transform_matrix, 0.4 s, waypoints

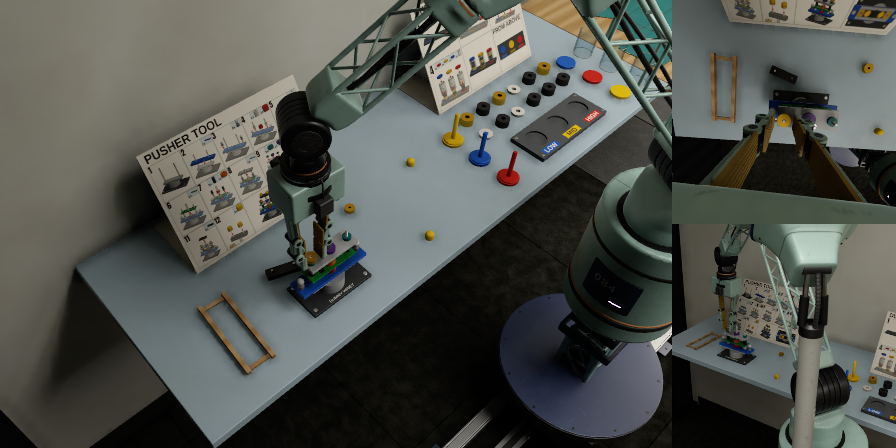R 702 -419 160, 0 0 -100, -100 7 0, 36. Base. Camera 1187 209 1197, -42 -48 -77, -75 66 0
matrix: -0.065 -0.998 -0.001 0.702 -0.998 0.065 0.001 -0.419 -0.001 0.001 -1.000 0.160; gripper: 0.036
base: 0.000 0.000 0.000

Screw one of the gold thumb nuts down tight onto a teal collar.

matrix: -0.067 -0.998 -0.001 0.702 -0.998 0.067 0.002 -0.419 -0.002 0.001 -1.000 0.160; gripper: 0.000
